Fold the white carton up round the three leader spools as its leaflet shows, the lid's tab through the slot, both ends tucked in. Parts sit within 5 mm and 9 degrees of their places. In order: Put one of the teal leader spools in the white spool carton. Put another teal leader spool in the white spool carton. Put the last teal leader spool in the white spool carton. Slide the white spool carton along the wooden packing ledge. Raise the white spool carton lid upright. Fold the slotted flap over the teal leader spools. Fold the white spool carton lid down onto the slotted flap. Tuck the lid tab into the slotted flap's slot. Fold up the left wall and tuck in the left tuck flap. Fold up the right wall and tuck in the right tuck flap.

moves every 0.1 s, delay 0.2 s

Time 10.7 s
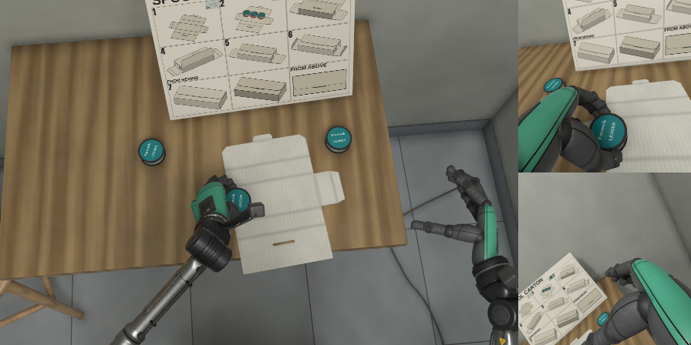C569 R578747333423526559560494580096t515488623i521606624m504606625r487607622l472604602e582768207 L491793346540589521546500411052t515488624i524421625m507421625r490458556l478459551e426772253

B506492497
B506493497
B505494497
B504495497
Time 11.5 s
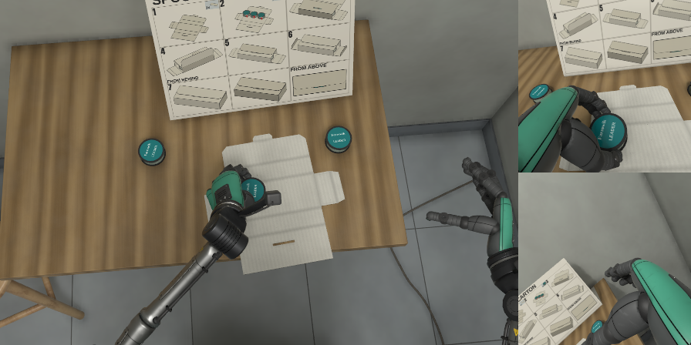C569 R585748336424526560561495579096t515488623i521606624m504606625r487607622l472604602e586768211 L497793351540589520545500411052t515488624i524421625m507421625r490458556l478459551e431772259

hold
hold
hold
hold
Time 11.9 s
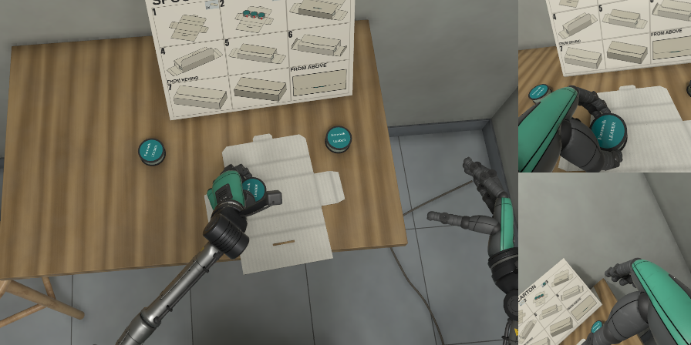C569 R584748336424526560561494579096t515488623i521606624m504606625r487607622l472604602e586768211 L497793351540589520545500411052t515488624i524421625m507421625r490458556l478459551e432772259

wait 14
L512494502
L523491504e511495516
L528500505500501500500t502485499r500499500e510492519
L525512505e511496512
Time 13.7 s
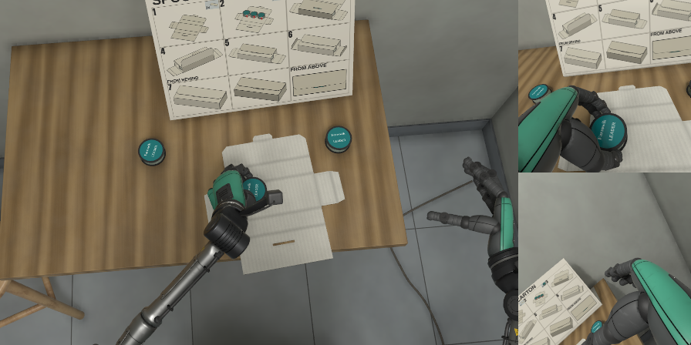C569 R584748336424526560561494579096t515488623i521606624m504606625r487607622l472604602e586768211 L501791351541589520545500411052t515488624i524421625m507421625r490458556l478459551e434771262

L516511503e509499504
L506504500
hold
hold
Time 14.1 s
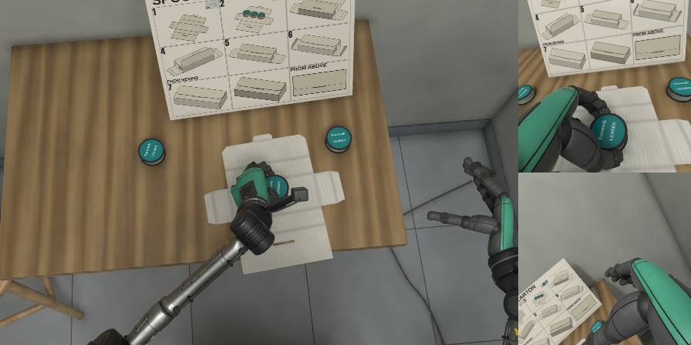C569 R585748336424526560561494579096t515488623i521606624m504606625r487607622l472604602e586768211 L510794353541589520544500410052t516488625i524422625m507421625r490457556l478459551e438770265

L500504500
L500509500
L500514500
L499516500
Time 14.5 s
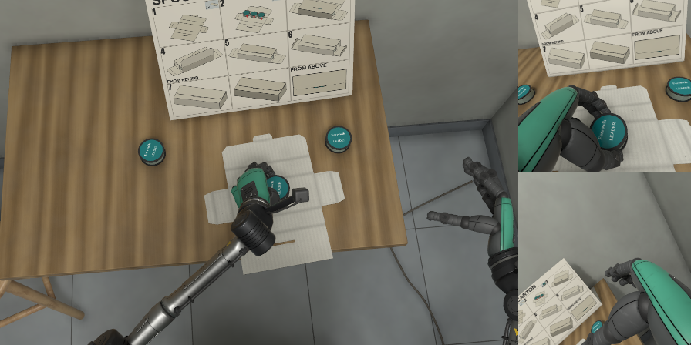C569 R585748336424526560561494579096t515488623i521606624m504606625r487607622l472604602e586768211 L510795353541589520544500410052t516488625i524422625m507421625r490457556l478459551e438770264

L499515500501500500500
L499513500t500484498
L500510499
L500507499t500488499i499506499m500505499
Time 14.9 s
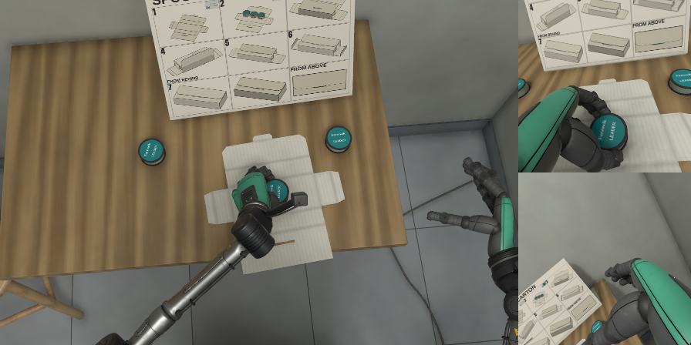C569 R585748336424526560561494579096t515488623i521606624m504606625r487607622l472604602e586768211 L509802353541589520544500410052t516488625i524422625m507421625r490457556l478459551e438771262

L500504500t500496500i500502500m500502500
Lt500501500i500499500m500499500
Lt500501500i500499500m500499500
hold
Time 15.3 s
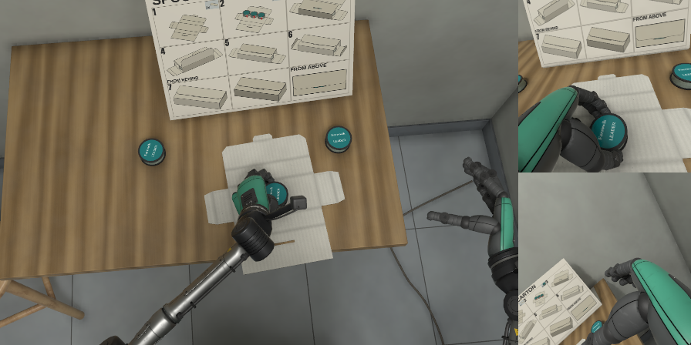C569 R585748336424526560561494579096t515488623i521606624m504606625r487607622l472604602e586768211 L509805353541589520544500410054t516489625i524421625m507421625r490457556l478459551e438771262

L500499500t500501500i500499500m500499500
Lt500504500i500496500m500495500
Lt500508500i500491500m500491500r500502503l500500503
Lt500505500r500503504l500501503
Lt499502500r500502506l501502506
Lt499499500l500501504
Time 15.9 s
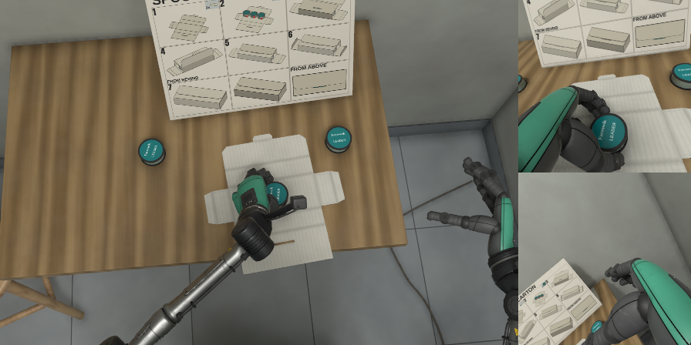C569 R585748336424526560561494579096t515488623i521606624m504606625r487607622l472604602e586768211 L509804353541589520544500410068t516496625i524413626m507413625r490458558l478459552e438771262

L500498500t499501500i500498500m500498500l500500503
L500493500r500500502l500500502
L498487501t500502500i500498500m500497500r500500502
L487481504500496500500r500500502
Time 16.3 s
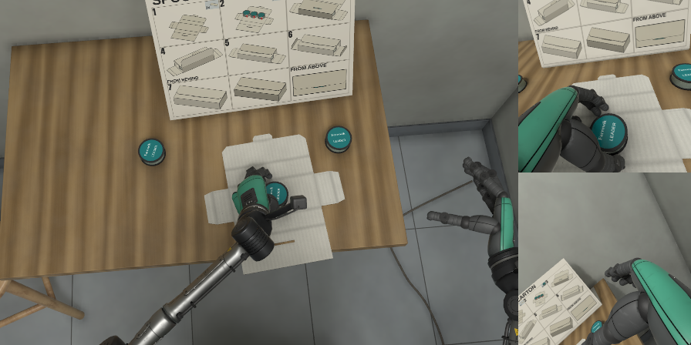C569 R585748336424526560561494579096t515488623i521606624m504606625r487607622l472604602e586768211 L509804353541589520544500410072t515497625i524410625m507410625r490460563l478460557e438771262

L473478509500491500500t500502500i500498500m500498500r500500502l500500501e491496505
L461481514500487500500e488496505
L453486517500484500500t500502500i500498500m500498500e488496503
L450490517500483500500
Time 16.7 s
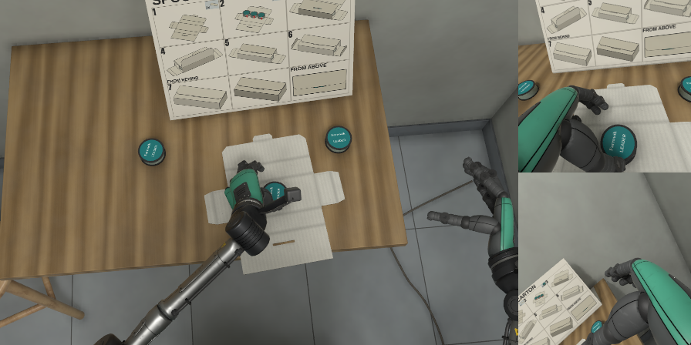C569 R585748336424526560561494579096t515488623i521606624m504606625r487607622l472604602e586768211 L502796356539589524552500414076t515499625i524408626m507407625r490460565l478460559e435770264

L450491517500483500500t500502500i500498500l501501501
L450494517500483500500t500501500
L449495518500483501500t500501500m500499500
L449496518500483501500e492493507
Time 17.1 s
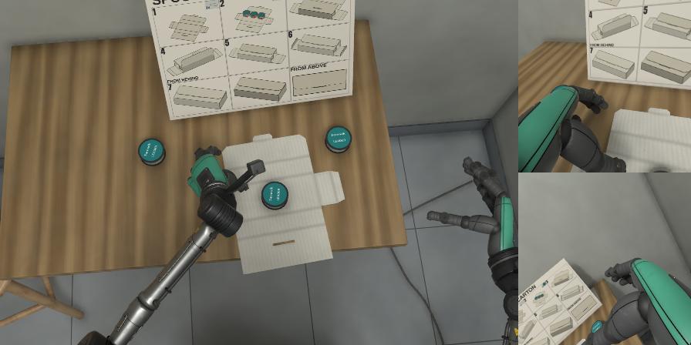C569 R584748336424526560561494579096t515488623i521606624m504606625r487607622l472604602e586768211 L481792364533589532571500430080t515501625i524406626m507406625r490460566l479461560e431769264

L450497518500483500500e492492509
L449499518500483500500
L451501517500484501500
L460502514501487501500
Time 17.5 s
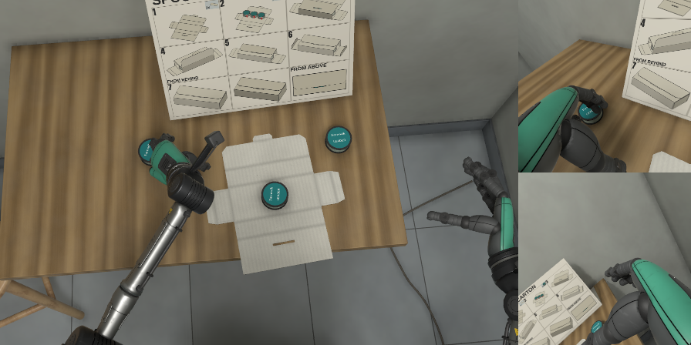C569 R585748336424526560561494579096t515488623i521606624m504606625r487607622l472604602e586768211 L459791373524589539586499450081t515502625i524405626m507405625r490460566l479461560e428766268

L472503509501490500500
L485502504
L495500501500498501500
hold
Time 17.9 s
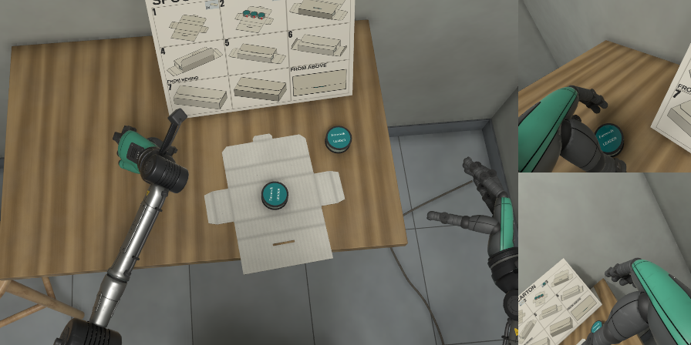C569 R584748336424526560561494579096t515488623i521606624m504606625r487607622l472604602e586768211 L444792378517589543593499464081t515502625i524405626m507405625r490460566l479461560e428764270

L501500500
L501501500t500501500
L500505500t500499500
L500510500t500498500i500501500m500502500
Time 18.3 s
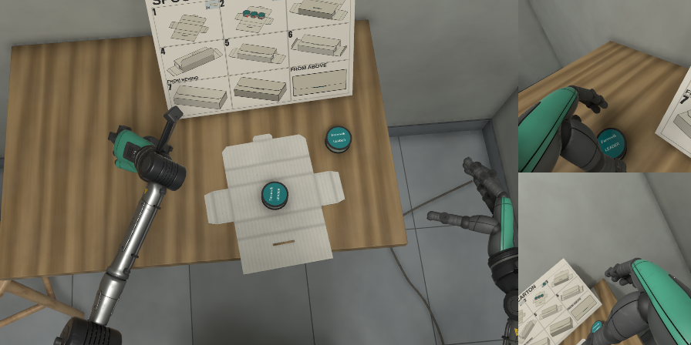C569 R585748336424526560561494579096t515488623i521606624m504606625r487607622l472604602e586768211 L443792379515589543594500466082t515502625i524405626m507405625r490460566l479461560e428764270

L500516499t500497500l500500499
L500520499t500493501i499504500m500505500r500500498l500499498
L499521499t500498500i500503500m500502500r499500500l500499500
L500518500t500497500m500502500r499500500e499501498
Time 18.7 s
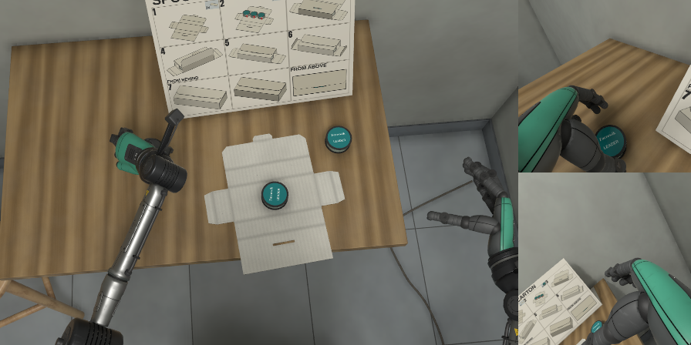C569 R585748336424526560561494579096t515488623i521606624m504606625r487607622l472604602e586768211 L443796379515589543594500466079t515500625i524406626m507406625r490460566l479461560e429764270

L500514499t500502499i500501500r500500501l500500501
L500510499t500501500m500502500
L500505500t500494500i500504500m500505500r500500499l500500499
Lt500498500i500501500m500501500r500500501l500501500
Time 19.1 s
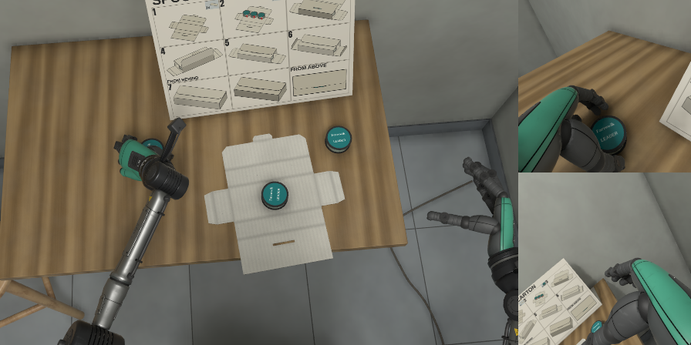C569 R585748336424526560561494579096t515488623i521606624m504606625r487607622l472604602e586768211 L443805378515589543594500466073t515497625i524409626m507409625r490460566l479460560e429765269

Lt500493500i500503500m500503500r500500499l501500499
Lt500500499i500502500m500503500r500500501l501500501
Lt500495500i500508500m500509500
Li500510500m500505500
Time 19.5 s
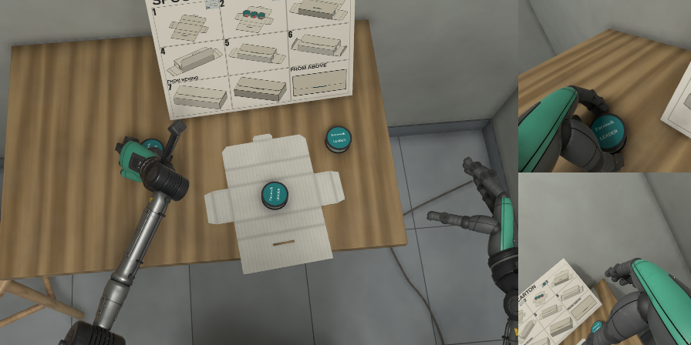C569 R585748336424526560561494579096t515488623i521606624m504606625r487607622l472604602e586768211 L443806379515589543594500466065t515492625i524412626m507413625r490460566l479461559e429765269

Lt500495500i500505500m500505500
Lt500496500i500504500m500503500
Li500501500m500502500r500500499l500500499
Lt500491499i499505499m500504499r500500497l500500497
Lt501486498i499506499m500506498
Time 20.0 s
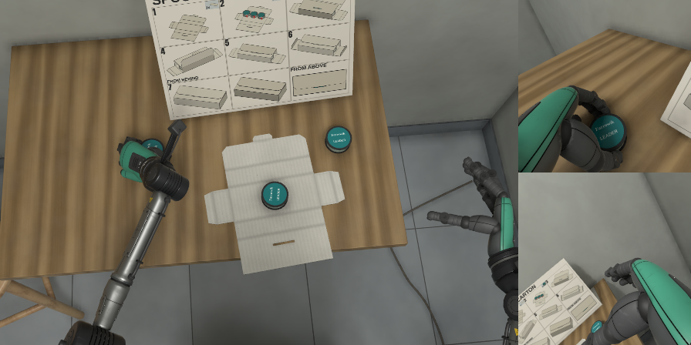C569 R585748336424526560561494579096t515488623i521606624m504606625r487607622l472604602e586768211 L443806379515589543594500466054t515489625i524420626m507420625r490460566l479461560e429765269

Lr500500497l501500497
Lt501485499i500508500m500509499r500500497l501499498
Li500509499r500500497l501499498
Lr500500497l500500498
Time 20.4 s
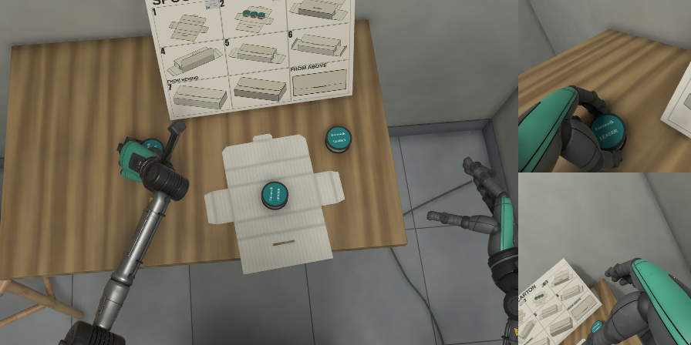C569 R585748336424526560561494579096t515488623i521606624m504606625r487607622l472604602e586768211 L443806379515589543594500466052t515488624i524421626m507420625r490460562l479460556e429765269

Li499507499r500500497l500500498
hold
Lt501484498m499507498r500499497l500499498
hold
L500495500
L501488499m500507499r500499499l500499499
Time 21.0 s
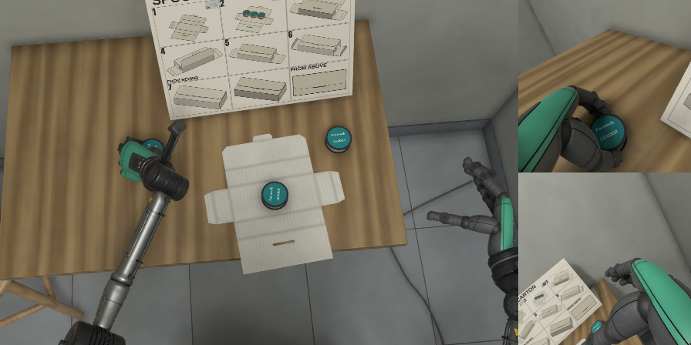C569 R585748336424526560561494579096t515488623i521606624m504606625r487607622l472604602e586768211 L443805379515589543594500466052t515488625i524422625m506421625r490459558l478459553e429765269

L506480497500503500500
L513477493500506500500
L525480487500511500500r499499499l500500499
L536486482499515500500
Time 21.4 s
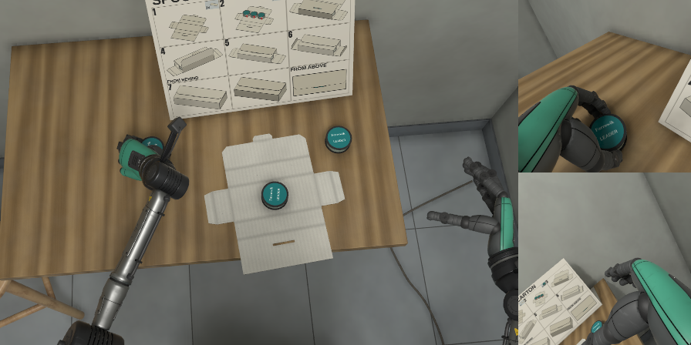C569 R584748336424526560561494579096t515488623i521606624m504606625r487607622l472604602e586768211 L444801378516589543593500464052t515488624i524422625m506421625r490459557l478458552e428765268

L541491479499517500500e494505488
L542494479500518499500e494504488
L541496479500518499500e496504489
L541498479499518500500e498504491
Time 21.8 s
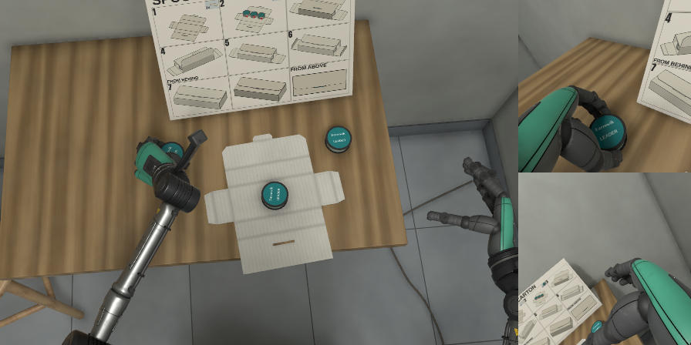C569 R585748336424526560561494579096t515488623i521606624m504606625r487607622l472604602e586768211 L460794369525589538583500444052t515488624i524422625m506421625r490458556l478458551e426768263

L541499480499518500500e499504493
L541500480500518500500e500503494
L541501479500518499500e501503495
L540502480500517499500e501502496
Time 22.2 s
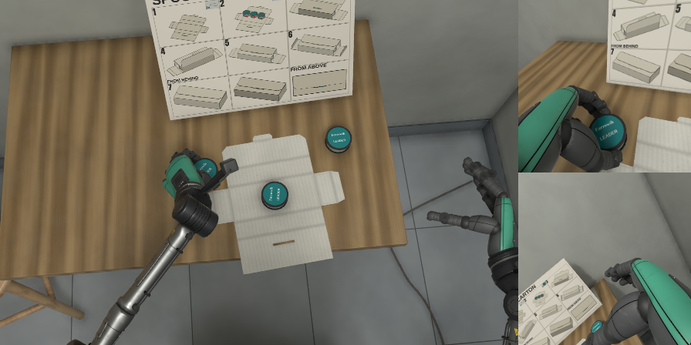C569 R585748336424526560561494579096t515488623i521606624m504606625r487607622l472604602e586768211 L477793360534589530565500424052t515488624i524422625m506421625r490458556l478458551e425769260

L533504483500514500500
L523504488500510500500
L512503494499506499500
hold
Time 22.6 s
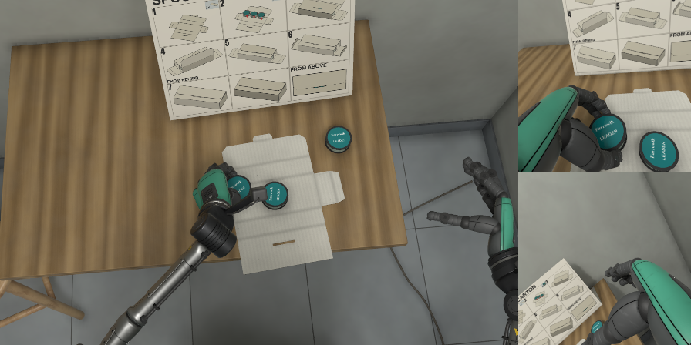C569 R585748336424526560561494579096t515488623i521606624m504606625r487607622l472604602e586768211 L493794351540589522547501412052t515488624i524422625m506421625r490458556l478458551e426770258

L500499500500500500500
hold
hold
L500504500
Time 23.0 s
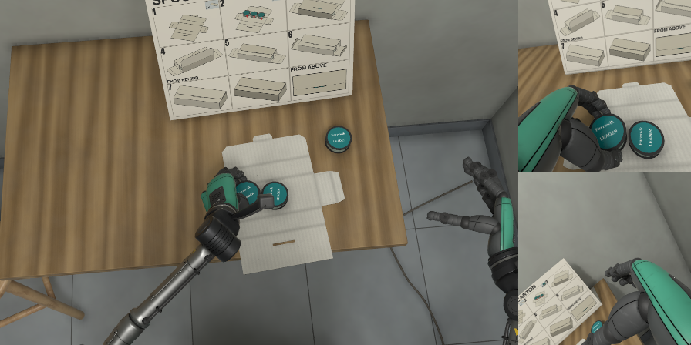C569 R584748336424526560561494579096t515488623i521606624m504606625r487607622l472604602e586768211 L495794350541589520544500410052t515488624i524422625m506421625r490458556l478458551e426770258

L500509500
L500513500
L500514500t500485498m500508498r500499500
L500514500
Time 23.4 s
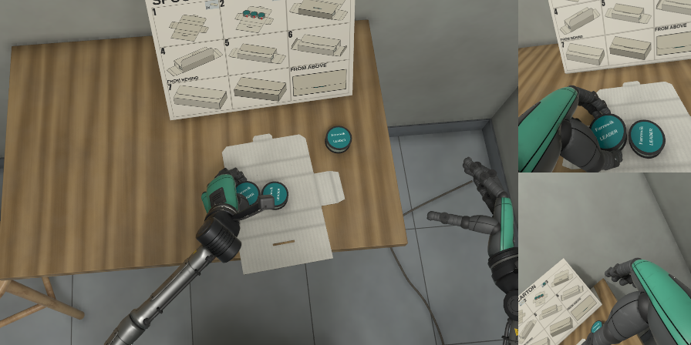C569 R585748336424526560561494579096t515488623i521606624m504606625r487607622l472604602e586768211 L495797350541589520544500410052t515488624i524422625m506421625r490458556l478458551e427771257

L500513500
L499510500
L499506500t500488499i499505500m500506499
L500503500t500496500i500502500m500502500
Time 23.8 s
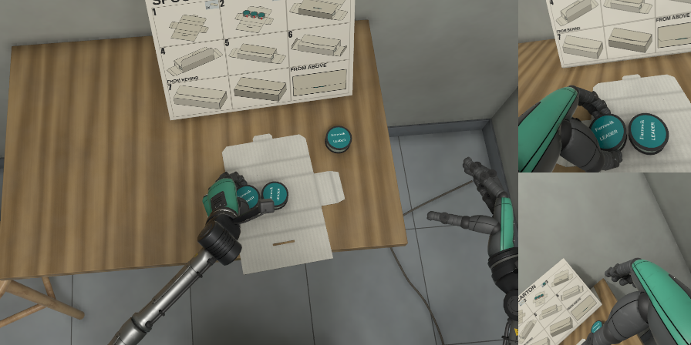C569 R585748336424526560561494579096t515488623i521606624m504606625r487607622l472604602e586768211 L495803350541589520544500410052t515488624i524422625m506421625r490457556l478458551e427772256

Lt500501500i500499500m500499500
Lt500501500i500499500m500499500
hold
L500498500t500501500i500499500m500499500
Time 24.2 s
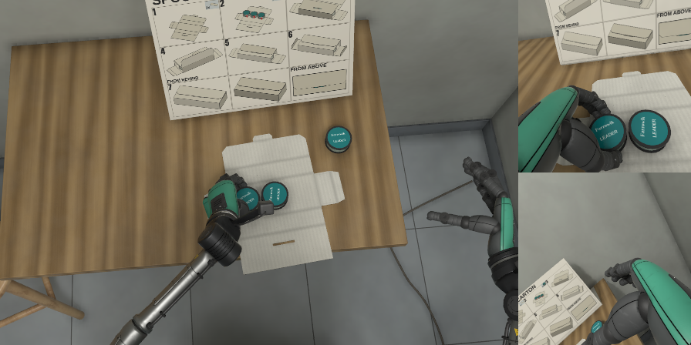C569 R585748336424526560561494579096t515488623i521606624m504606625r487607622l472604602e586768211 L495804350541589520544500410055t515490624i524421626m506420625r490457556l478458551e427772256

Lt500504500i500496500m500496500
Lt500508500i500491500m500491500r500502503l501501504
Lt500505500m500493500r500503504l500501503
Lt500502500r500501505l501502505
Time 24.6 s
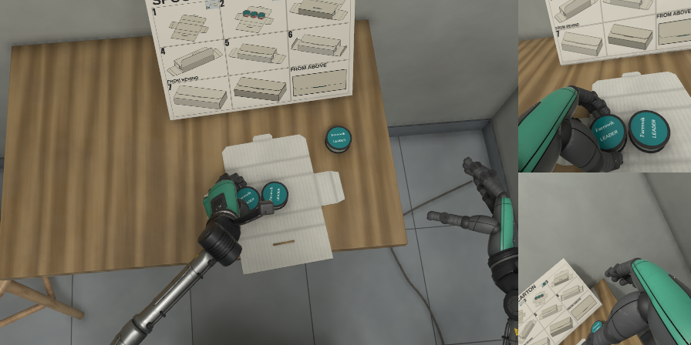C569 R585748336424526560561494579096t515488623i521606624m504606625r487607622l472604602e586768211 L495804350541589520544500410060t515492624i524418626m506417625r490457556l478458551e427772256

Lr500500503l500501503
L500499500t500501500i500498500m500498500r500500502l500500503
L500495500i500498500r500500502l500500503
L500490500m500498500r500500502l501500502
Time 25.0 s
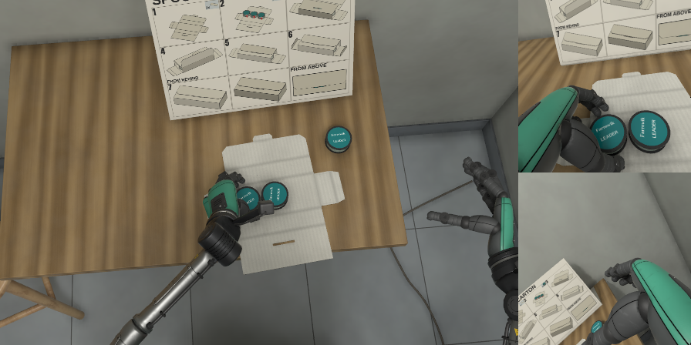C569 R585748336424526560561494579096t515488623i521606624m504606625r487607622l472604602e586768211 L495804350541589520544500410070t515496624i524411626m506411625r490459561l478460556e427772256

L499482502500501500500r500500502
L499475504500503501500r500500502l501500501e494493510
L499476508501507503500r500500502
L498481512502510504500
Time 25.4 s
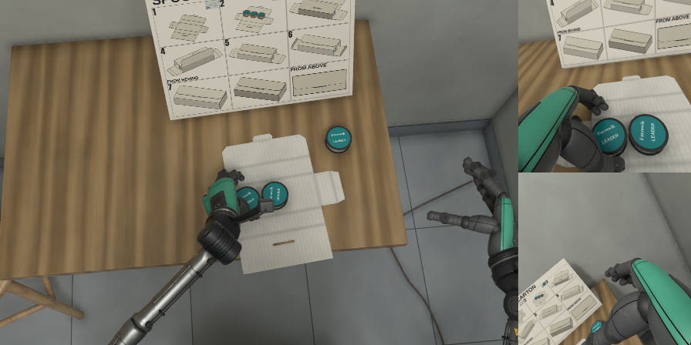C569 R585748336424526560561494579096t515488623i521606624m504606625r487607622l472604602e586768211 L495798351541589520543500410073t515497624i524409626m506409625r490459564l479460558e426770258

L497487511501510504500l500501501
L498491508501508503500
L499495504
hold
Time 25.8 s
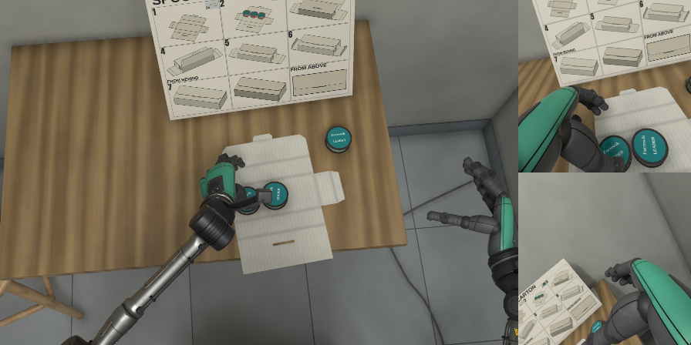C569 R585748336424526560561494579096t515488623i521606624m504606625r487607622l472604602e586768211 L494791355538591517531504405073t515497624i524409626m506409625r490459565l479461560e424767263

hold
L500500500
hold
B502506499
B505517498
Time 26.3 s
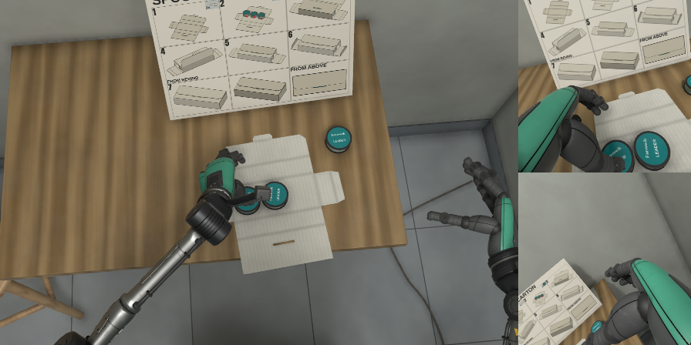C569 R585748336424526560561494579096t515488623i521606624m504606625r487607622l472604602e586768211 L494790356538591516529505404073t515497624i524409626m506409625r490459566l479461560e423766264

B508530497
B511541496
B513550495
B515557495
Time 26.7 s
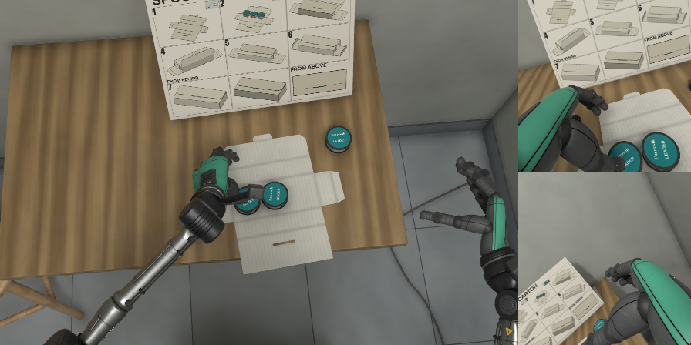C569 R577748337425525561562495579096t515488623i521606624m504606625r487607622l472604602e574768212 L486790357538591516528505404073t515497624i524409626m506409625r490459566l479461560e412766266

B516561494
B517562493
B517561494
B516557495
